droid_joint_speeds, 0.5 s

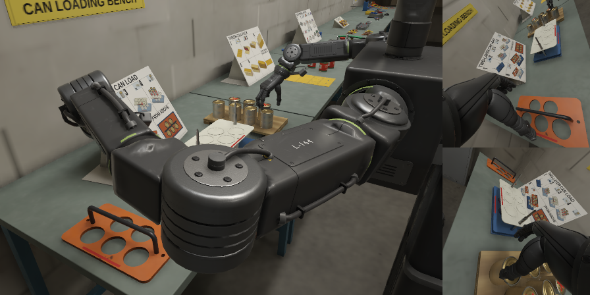R joints 79 85 -88 97 118 -56 -54, 464 -395 133, 0 1 -100, 57 82 0, 66, tips 12 0 105, 20 79 105, 6 79 105, -8 34 55, -18 33 50. L joints 106 76 -100 102 110 -61 -26, 503 321 242, 0 0 -100, -67 74 0, 81, tips 13 10 103, 18 -89 104, 3 -90 105, -11 -90 102, -24 -88 86. Torso joints 759. Base. Camera 45 699 587, 44 -76 -49, -87 -50 -1

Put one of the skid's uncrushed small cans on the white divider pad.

[0.00, 0.00, 0.00, 0.00, 0.00, 0.00, 0.00, 0.18, 0.000, 0.000, 0.000, 0.000, 0.000, 0.000, 0.000, 0.000, 0.000, 0.000, 0.000, 0.000, 0.000, 0.000, 0.000, 0.00, 0.00, 0.00, 0.00, 0.00, 0.00, 0.00, 0.00, 0.000, 0.000, 0.000, 0.000, 0.000, 0.000, 0.000, 0.000, 0.000, 0.000, 0.000, 0.000, 0.000, 0.000, 0.000, 0.000, 0.042, -0.054, 0.000]
